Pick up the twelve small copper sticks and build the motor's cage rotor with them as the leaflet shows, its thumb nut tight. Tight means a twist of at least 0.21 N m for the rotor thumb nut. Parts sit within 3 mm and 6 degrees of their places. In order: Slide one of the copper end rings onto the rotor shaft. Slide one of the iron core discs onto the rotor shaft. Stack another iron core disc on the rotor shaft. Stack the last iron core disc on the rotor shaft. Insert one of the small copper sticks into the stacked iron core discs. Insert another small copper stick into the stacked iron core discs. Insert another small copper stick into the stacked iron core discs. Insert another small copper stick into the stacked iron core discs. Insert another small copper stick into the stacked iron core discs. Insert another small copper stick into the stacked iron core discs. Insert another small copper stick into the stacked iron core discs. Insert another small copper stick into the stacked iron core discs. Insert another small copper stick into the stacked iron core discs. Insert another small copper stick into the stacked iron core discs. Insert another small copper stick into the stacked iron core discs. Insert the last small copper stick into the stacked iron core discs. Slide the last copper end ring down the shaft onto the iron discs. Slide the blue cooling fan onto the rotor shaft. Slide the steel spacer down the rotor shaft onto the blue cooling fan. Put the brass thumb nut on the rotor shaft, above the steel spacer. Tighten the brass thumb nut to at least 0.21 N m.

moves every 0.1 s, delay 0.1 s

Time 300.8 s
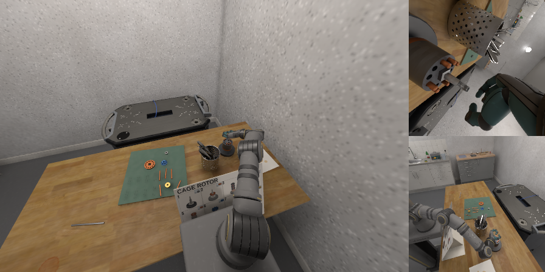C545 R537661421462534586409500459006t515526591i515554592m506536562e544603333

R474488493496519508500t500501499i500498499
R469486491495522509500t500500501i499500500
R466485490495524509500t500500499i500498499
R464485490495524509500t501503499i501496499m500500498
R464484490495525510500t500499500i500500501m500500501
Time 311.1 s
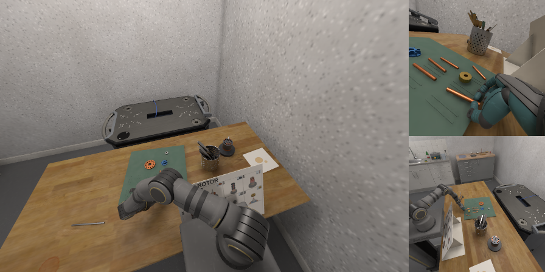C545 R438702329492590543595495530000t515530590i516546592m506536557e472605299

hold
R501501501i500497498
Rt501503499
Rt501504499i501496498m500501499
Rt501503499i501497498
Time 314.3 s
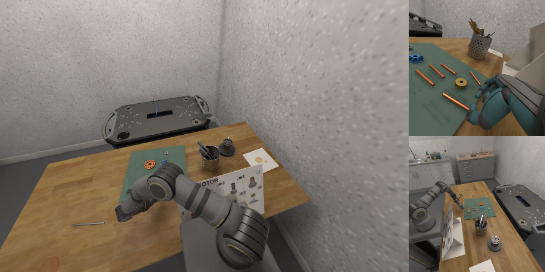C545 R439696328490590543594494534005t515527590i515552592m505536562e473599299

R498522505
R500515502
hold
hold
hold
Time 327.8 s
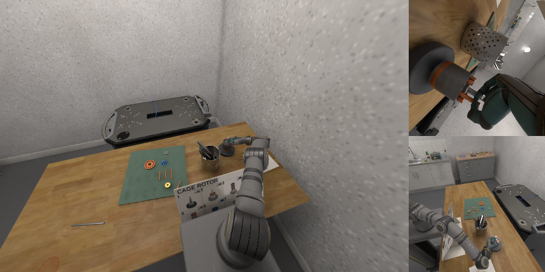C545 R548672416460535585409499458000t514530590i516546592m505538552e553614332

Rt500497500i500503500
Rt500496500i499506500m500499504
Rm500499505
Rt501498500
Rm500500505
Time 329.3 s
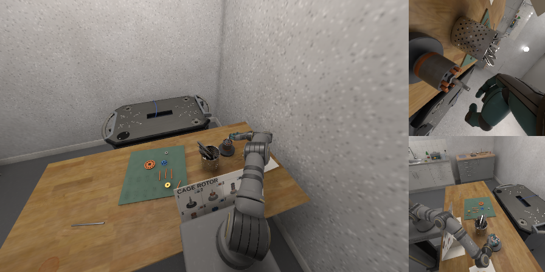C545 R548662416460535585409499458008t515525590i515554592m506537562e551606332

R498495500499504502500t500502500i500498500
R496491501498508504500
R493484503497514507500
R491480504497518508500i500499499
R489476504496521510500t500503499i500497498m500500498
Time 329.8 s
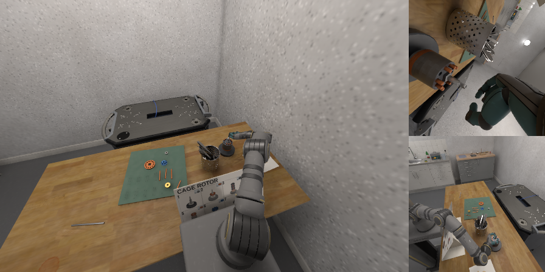C545 R547658417468535588405493468005t515527590i515552591m506537562e549599331

R488475504495523511500t500499500i500499500m500500501
R487474504495524511500t500501500i500497500m500499500
R487474505495524511500t500499501i500502501m500500501
R487473505495524511500
R488473505495524511500
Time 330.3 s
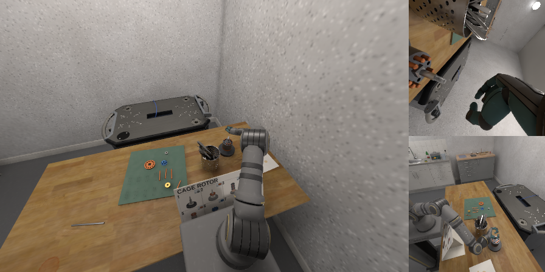C545 R543649419491538592402478499004t515527590i515551591m506537562e542583327

R487473505495524512500
R488473505495524512500
R487473506495524512500
R488472506495525511500
R488473506495525511500
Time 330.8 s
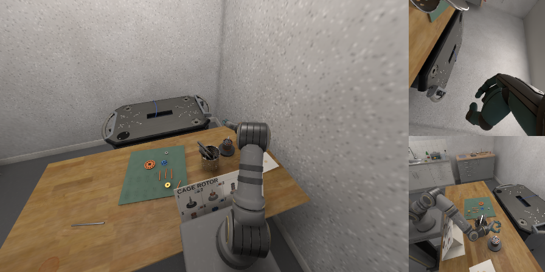C545 R539639421513544589412465531005t515527591i515552591m506537562e536571320

R488473505495525511500
R487475504496524512500
R486477503496524512500
R485481500496524513500
R484483498497524513500
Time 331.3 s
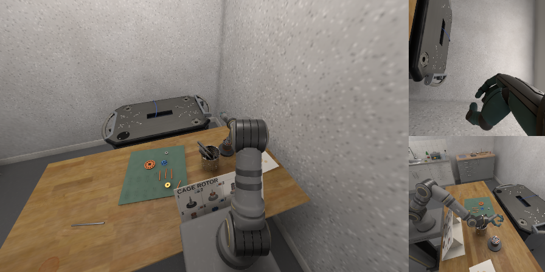C545 R535630423533552579432455558005t515527591i515552591m506537562e529564313

R482487494497524514500
R481490492498523514500
R480495488499523515500
R479499486499523515500
R478503482500523515500
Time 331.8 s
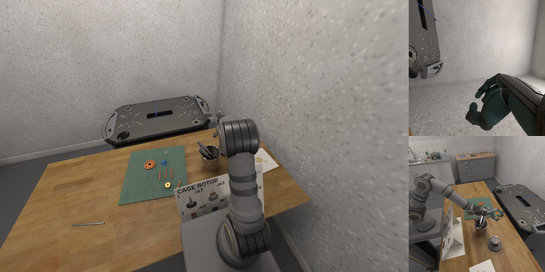C545 R528626419544561566462447575005t515527591i515552591m506537562e520561308

R477505480501523515500
R475509476502523516500
R474513473502523516500
R473518470503523516500
R472522467504523516500
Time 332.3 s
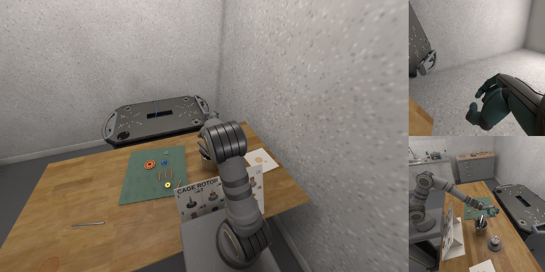C545 R519630410548570554496440580005t515527591i515552591m506537562e512561305

R471525464505523516500
R470528462505522516500
R469530460506522516500
R469532459506521516500
R469532458507521516500
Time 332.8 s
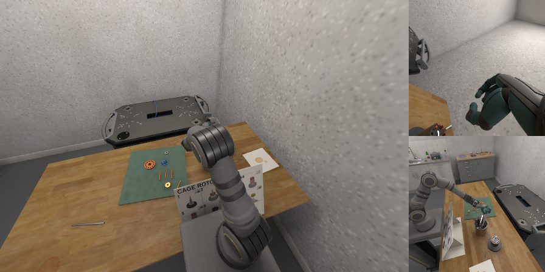C545 R507640396546576546531438572005t515527591i515552591m506537562e504564305

R469532458507521516500
R468532458507522516500
R468533458507522516500
R468533458507522516500
R468533457506521516500
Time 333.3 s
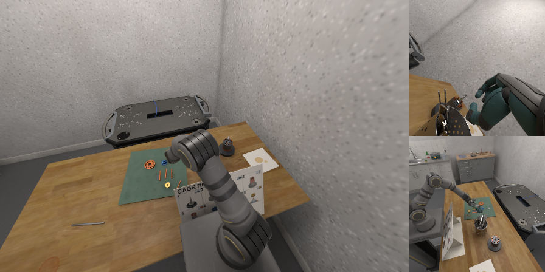C545 R495653380541581541562442553005t515527591i515552591m506537562e496571306

R469532457506521516500e477520498
R469532457506521517500
R469532458507521517500
R468533458507521517500
R469533458507521516500
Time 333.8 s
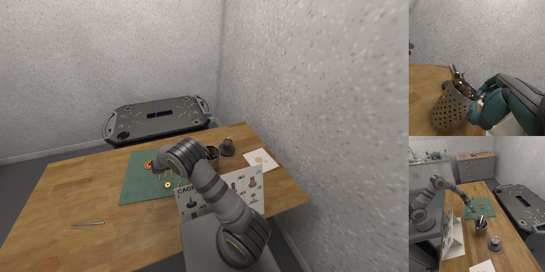C545 R483665363534586538584455528005t515527591i515552591m506537562e488578306

R468533457507521516500
R469533457506521516500
R469532457506521516500
R469532458506521517500
R469532458507521517500
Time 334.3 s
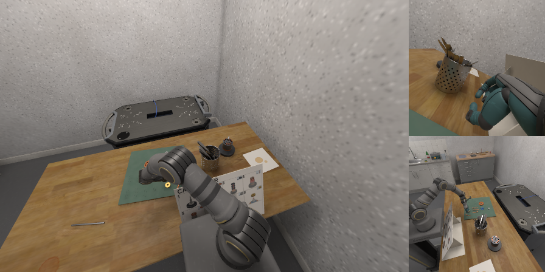C545 R470678347526589538596472500005t515527591i515552591m506537562e481587305

R470531459507520516500
R472530461506519515500
R476525467505516513500
R481520474504513510500
R488513483502508507500
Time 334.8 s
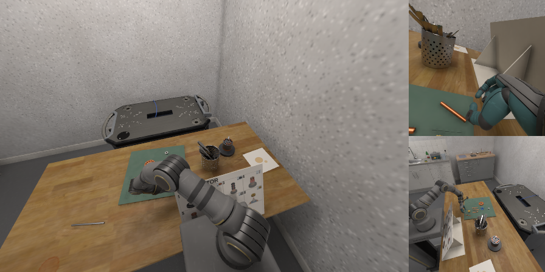C545 R460689333518590540597491476005t515527591i515552591m506537562e477594303

hold
R498502497500502502500
hold
hold
hold
hold
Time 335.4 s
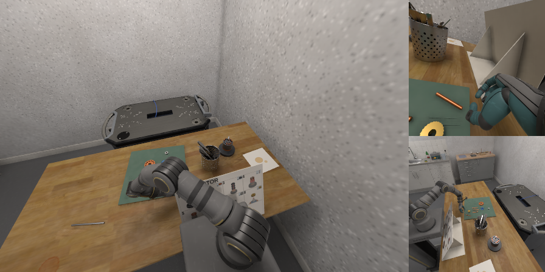C545 R458690331517590540596495472005t515527591i515552591m506537562e476594303

hold
R502500501
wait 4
R504505508
R506512516500499500500
R508520521
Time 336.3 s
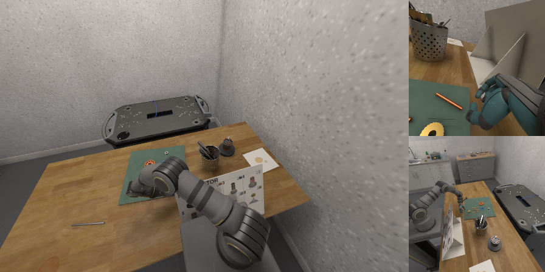C545 R458691332517590540596495472005t515527591i515552591m506537562e476595304

R507525520
R506526513
R504523507
R502516503
hold
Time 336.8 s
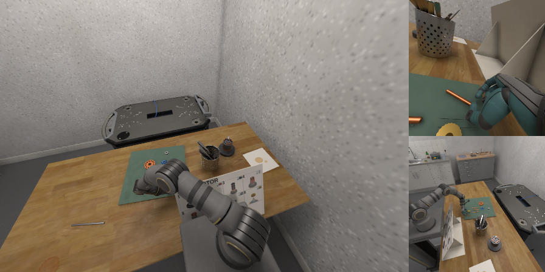C545 R460700337517590540596494472005t515527591i515552591m506537562e476603306

hold
hold
hold
Rt500503500i500497500
R501500501500500501500t500505500i500495500
Rt500505500
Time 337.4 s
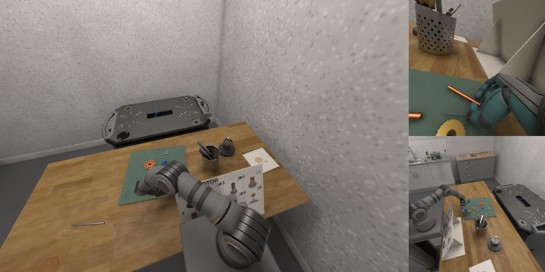C545 R460701338517590540596495472002t515529591i515550592m506537562e476604306

Ri501495500
Rt500503500i501495500
R501500500t500498500i500499500
R501503500t500501498i500498498
R500506500t501504497i501496497m500500497
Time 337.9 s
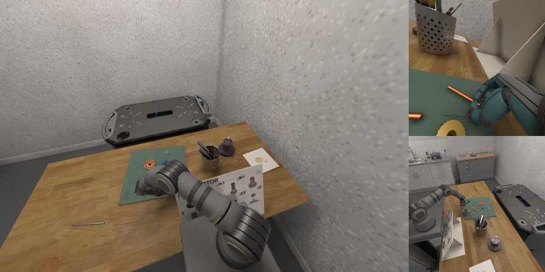C545 R460702338516590541596495472000t515531591i516547592m506537562e476604306

hold
R500502500t501505498i501495498
R501500501t500504498m500500497
R501498501
R501495501m500500497
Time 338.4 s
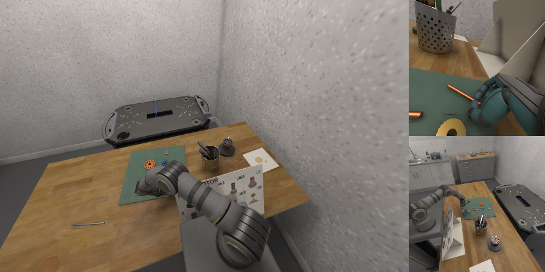C545 R460702338516590541596495472000t515531590i516547591m506537558e476604306

R501492500
R501487500t500505498m500500498
R501483500e501485496
R501479500m500500498
R501478501
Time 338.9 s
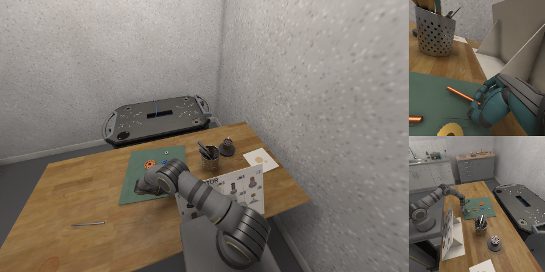C545 R460698338516590541596496472000t515531590i516546592m506537555e476600306

R501482501
Rm500501498
hold
hold
hold
